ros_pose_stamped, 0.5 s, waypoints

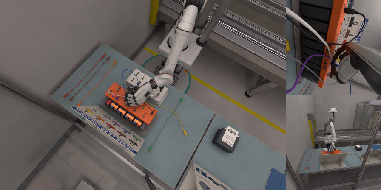R 679 -80 142, 29 -86 -43, 95 32 0, 0, tips 21 51 154, 29 77 157, 9 64 89, -14 61 80, -31 59 72. Base. Camera 942 165 1113, -32 -14 -94, -54 84 5
pose: {position: {x: 0.6795, y: -0.0804, z: 0.1418}, orientation: {x: 0.492, y: 0.687, z: -0.314, w: 0.434}}
gripper: {position: 0.0000}
thumb: {thumb_x: 0.0205, thumb_y: 0.0511, thumb_z: 0.1537}
index: {index_x: 0.0287, index_y: 0.0770, index_z: 0.1567}
middle: {middle_x: 0.0095, middle_y: 0.0640, middle_z: 0.0893}
ring: {ring_x: -0.0144, ring_y: 0.0608, ring_z: 0.0797}
little: {little_x: -0.0314, little_y: 0.0594, little_z: 0.0724}
base: {forward: 0.0000, left: 0.0000, turn_left: 0.000}

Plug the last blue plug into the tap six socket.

pose: {position: {x: 0.6781, y: -0.0823, z: 0.1412}, orientation: {x: 0.491, y: 0.688, z: -0.317, w: 0.430}}
thumb: {thumb_x: 0.0247, thumb_y: 0.0496, thumb_z: 0.1528}
index: {index_x: 0.0275, index_y: 0.0801, index_z: 0.1544}
middle: {middle_x: 0.0090, middle_y: 0.0624, middle_z: 0.0990}
ring: {ring_x: -0.0143, ring_y: 0.0563, ring_z: 0.0863}
little: {little_x: -0.0309, little_y: 0.0578, little_z: 0.0790}
base: {forward: 0.0000, left: -0.0001, turn_left: 0.000}
